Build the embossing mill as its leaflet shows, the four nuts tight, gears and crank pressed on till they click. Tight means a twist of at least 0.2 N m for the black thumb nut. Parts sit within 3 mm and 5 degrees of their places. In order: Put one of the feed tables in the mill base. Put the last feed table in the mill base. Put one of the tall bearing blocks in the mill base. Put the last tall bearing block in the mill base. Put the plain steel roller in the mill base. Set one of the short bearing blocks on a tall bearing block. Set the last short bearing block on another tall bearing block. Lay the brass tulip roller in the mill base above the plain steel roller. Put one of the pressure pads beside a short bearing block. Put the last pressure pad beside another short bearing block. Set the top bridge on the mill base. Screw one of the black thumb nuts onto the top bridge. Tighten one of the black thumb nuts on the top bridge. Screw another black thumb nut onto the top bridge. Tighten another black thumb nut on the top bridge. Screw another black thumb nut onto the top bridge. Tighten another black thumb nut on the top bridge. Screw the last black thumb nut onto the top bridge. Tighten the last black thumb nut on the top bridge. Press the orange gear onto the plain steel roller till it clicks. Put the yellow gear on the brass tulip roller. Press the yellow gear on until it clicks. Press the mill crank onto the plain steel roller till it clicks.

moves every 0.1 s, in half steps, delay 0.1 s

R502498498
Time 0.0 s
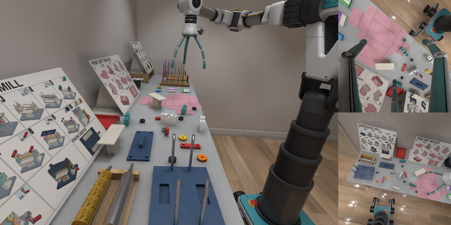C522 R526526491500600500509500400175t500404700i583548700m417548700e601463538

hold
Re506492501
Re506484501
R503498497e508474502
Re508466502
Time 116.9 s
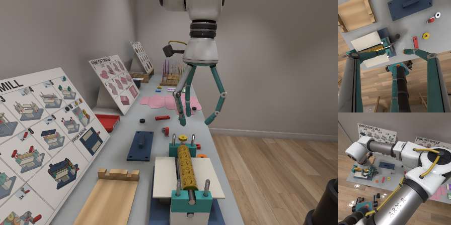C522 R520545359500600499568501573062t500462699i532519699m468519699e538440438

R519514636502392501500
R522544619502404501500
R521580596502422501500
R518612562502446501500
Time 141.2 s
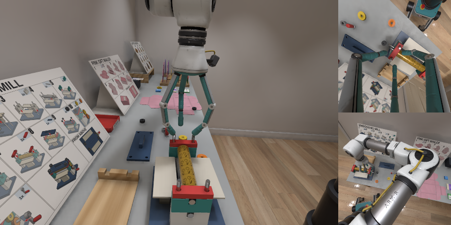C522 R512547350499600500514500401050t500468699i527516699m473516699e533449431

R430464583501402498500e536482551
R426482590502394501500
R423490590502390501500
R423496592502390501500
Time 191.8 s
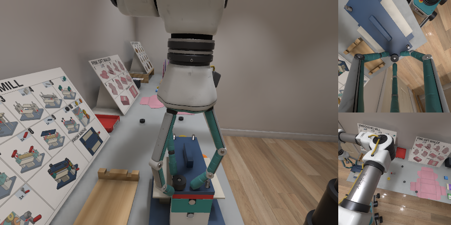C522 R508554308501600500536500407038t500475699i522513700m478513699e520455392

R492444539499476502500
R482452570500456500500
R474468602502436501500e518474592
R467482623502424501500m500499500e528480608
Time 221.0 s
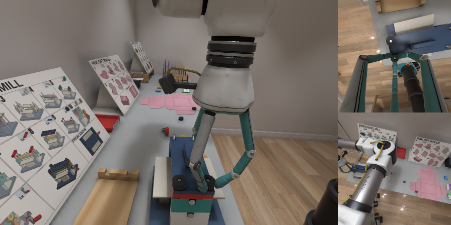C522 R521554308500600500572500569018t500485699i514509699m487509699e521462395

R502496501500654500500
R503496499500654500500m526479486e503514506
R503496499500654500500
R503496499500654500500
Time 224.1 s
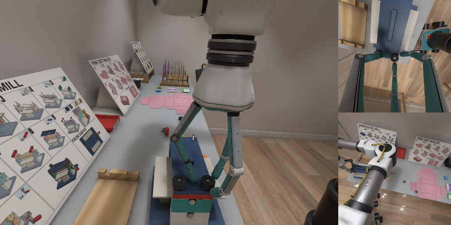C522 R521554309500600500598500482035t500476699i520512699m480512700e522464396

R503498499499348502500e496478500
R503498499499348502500
R503498499499348502500
R503498499500346500500
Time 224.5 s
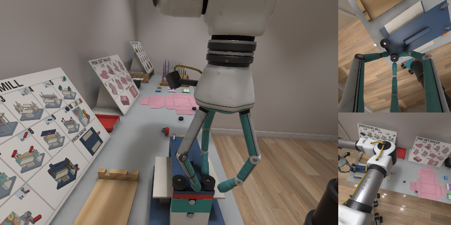C522 R521554309500600500580500560035t500476699i520512699m479512700e521461395

R504498497500346500500
R504498497500348500500
R503496499500348500500
R503496499500348500500
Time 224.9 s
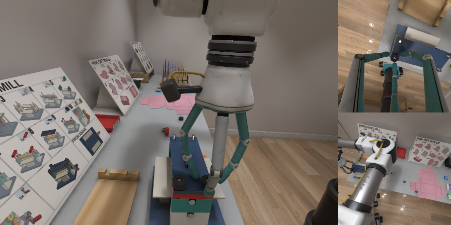C522 R522554309500600500509500600035t500476699i520512699m479512700e521459395

R503498499500348500500e497482501
R503498499500348500500
R503498499499348502500
R503498499499346502500
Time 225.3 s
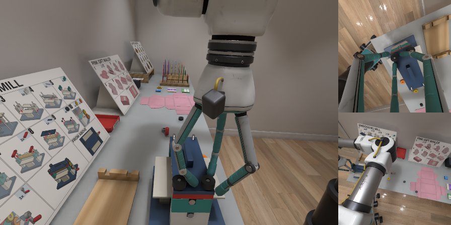C522 R522554309500600500433500574035t500476699i520512699m479512700e520457394

R503498499500346500500
R503498499500348500500
R501498498500348500500
R501498498500348500500
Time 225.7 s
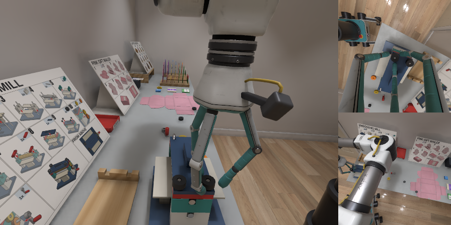C522 R522554309500600500400500501035t500476699i520512699m479512700e520455394

R503498499500354500500e498486499
R503498499500394500500
R503496499500438500500
R503498499
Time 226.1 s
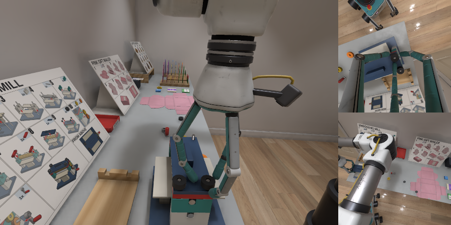C522 R521554309500600500427500431035t500476699i520512699m479512700e520454393

hold
hold
hold
Rt500502500i499499500m502498500
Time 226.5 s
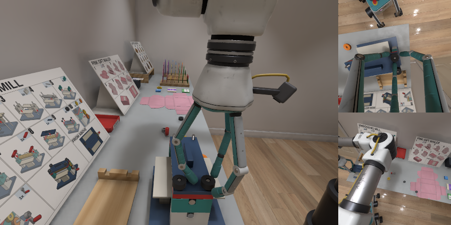C522 R521554309501600500436500423035t500476699i520512699m479512700e520453393

Rt500504500i497498500m504497500
Rm504497500
Rt500504500i497498500m505498500
Rt500504500i497498500m505498500
Rt500504501i497498501m505498500
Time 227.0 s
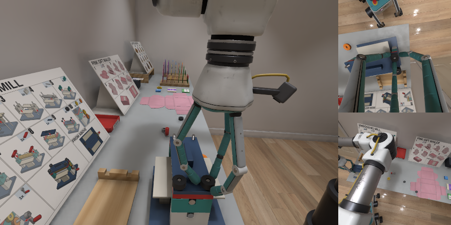C522 R521554309501600500436500423026t500480699i517510699m484509700e520453393

Rt500504501i497498501m500500499
Rt500501500i500499500m502499499
Rt500508496i489494495m513492495
Rt500515493i481489491m523487491
R504498497502506501500t500516494i480488492m523487491
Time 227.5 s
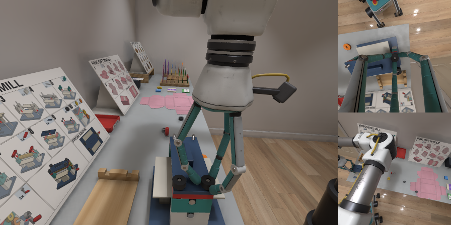C522 R521554309501600500436500423020t500484699i515509699m485508699e520453393

R504496497502544501500
R504496497500586500500
R504498497500622500500t500516494i479488491m523488490
R504498497500638500500t500518494i475488490m525486489
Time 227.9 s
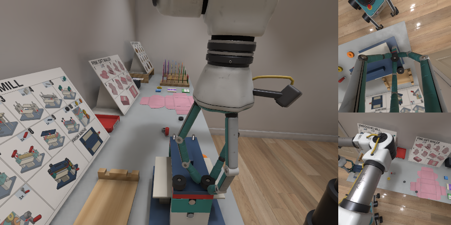C522 R521554309500600500418500443019t500484698i515508699m487507699e520454393

R504496497500644500500t500521493i472486488m528485488
R504496497500646500500t500522492i471485487m529484487
R504496497499648502500e502508508
R502496496499648502500t500521492i471485487
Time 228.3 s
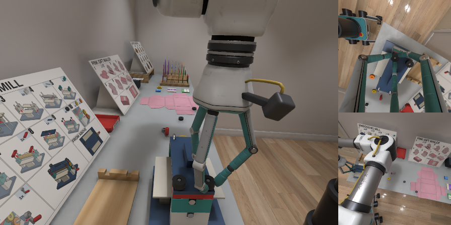C522 R522554309501600500401500516018t500485698i515508699m487507699e520456394

R501496498500648500500
R501496498500648500500
R501498498500648500500
R501498498500648500500e502508505
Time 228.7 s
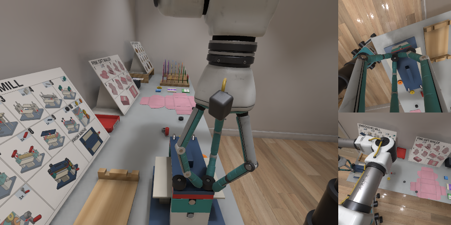C522 R522554309500600500443500582018t500485698i515508699m487507699e520458394

R501496498500646500500
R500496500500646500500
R500496500500648500500
R500496500502648501500
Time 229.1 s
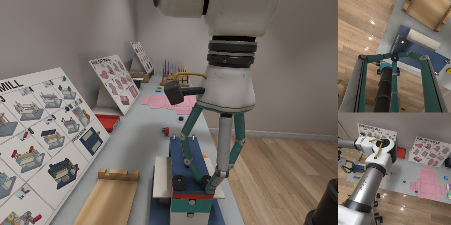C522 R522554308500600500519500598018t500485698i515508699m487507699e521459394

R502496501502648501500
R502498501502648501500
R502498501500648500500
R502496501500648500500e504512509
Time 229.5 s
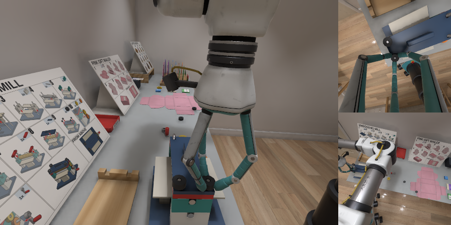C522 R522554308500600500584500555018t500485698i515508699m487507699e521462395

R504496502500646500500
R504498502500646500500
R504498502500646500500i470486486
R504498502500640500500
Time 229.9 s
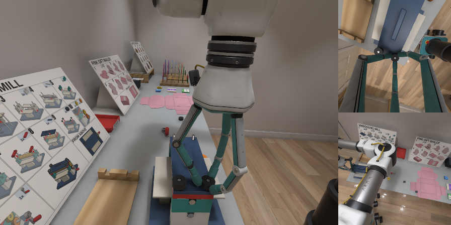C522 R521554308500600500598500479018t500485698i516507699m488509699e522464396

R505498503500604500500i468489486m526482487
hold
R507496504501528498500i465492487m523479488
Ri464493486m522478488
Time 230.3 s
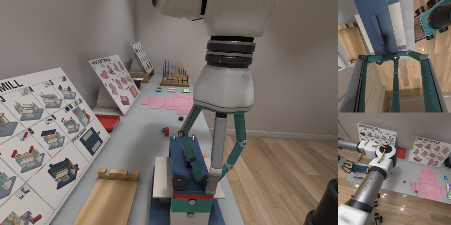C522 R521554308500600499574500432018t500486698i518505699m491511699e522467396

hold
Ri464494486m521477487
R508498502502504501500
R508498502502524501500t501520493i463494486m521476487
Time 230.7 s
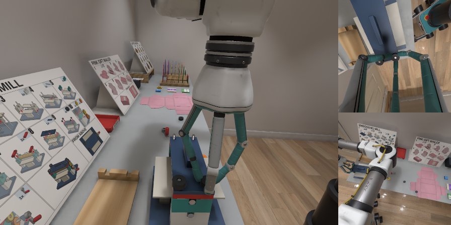C522 R521554308500600499571499430018t500486698i517506699m490510699e523467396

R508496502502546501500e499498502
R508496502501564498500
R508496502501570498500t501520493i463495485m521475487
R508496502501554498500
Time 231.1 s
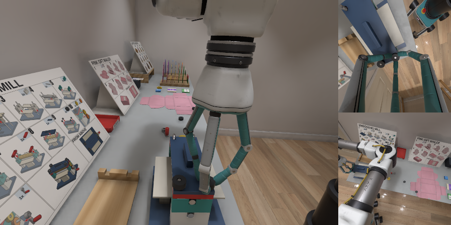C522 R521554308500600500553500415018t500485698i517506699m490510699e522467396

R509496500500534500500t501520493i462497485m520474487
hold
Rt501520493i463498486m522472486
hold
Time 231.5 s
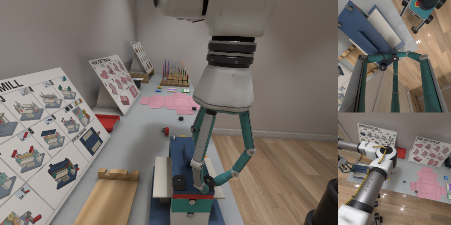C522 R521554309500600500537500407018t500486698i514505698m488511699e523468397

Rt501520493i464500486m522471486
R502496496500506500500
R502496496500538500500t501520493i464501486m522470486
R502496496500568500500
R501496498500566500500t501520493m521468485
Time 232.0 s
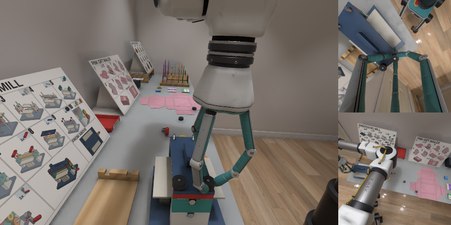C522 R522554309500600500532500405018t500485698i514505698m488511699e523468396

R501496498
Rt501520493i464504487m519464485
hold
Rt501520493i465505487
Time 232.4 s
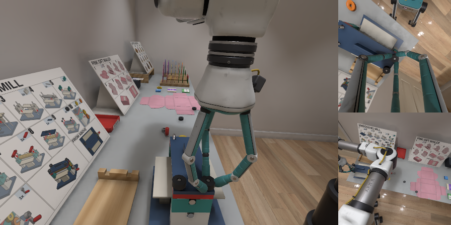C522 R522554309500600500506500400017t500485698i514502698m489512699e523469397

Rt501520493
Rt501515495i475498491m519477489
Rt500505499i491501498m505491498
Rt500499500i500501500m499500500
Rt500499500i500502500m498500500
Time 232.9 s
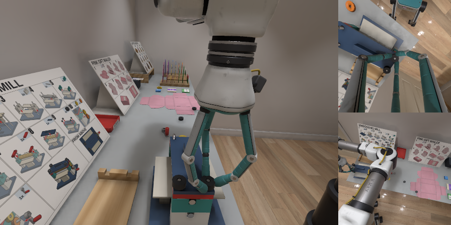C522 R521554309500600500505500400019t500485698i516501698m490514699e523469397

Rt500498500i500503500m497500500
Rt500498500i500503500m497500500
Rt500494500i504506500m493502500
Rt500493500i505509500m492501500
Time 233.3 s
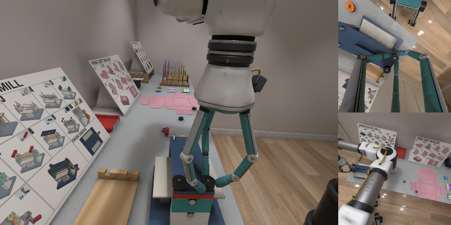C522 R521554309500600500504500400025t500482699i518503699m486514699e523469397

Rt500495501i505510501m493499500
Ri502505501
R503494499t500499501i500502501
R504472502500498500500m499499500
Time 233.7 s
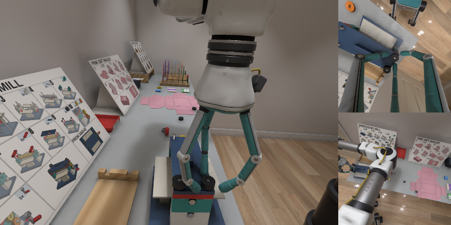C522 R521554309500600500504500400038t500475699i523513699m479514699e523469397

R502448508500494500500
R501430535500478500500
R501426564500458500500
R503446599500436500500
